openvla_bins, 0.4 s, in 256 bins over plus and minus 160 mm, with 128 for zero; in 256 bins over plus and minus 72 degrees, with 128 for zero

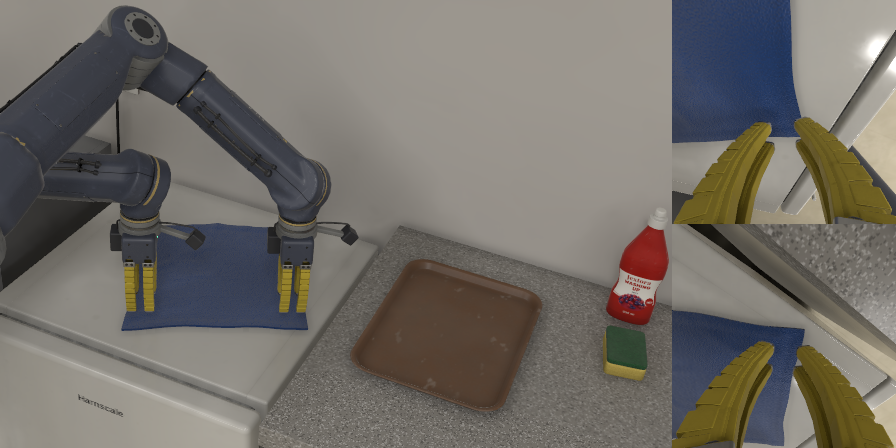R -79 133 1666, -9 84 54, 10 55 -83, 27. L -336 129 1632, -9 84 54, 10 55 -83, 28. Camera 1072, 9 -83 -54

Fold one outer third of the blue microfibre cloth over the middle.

128 139 135 128 128 128 61 126 140 134 128 128 128 63
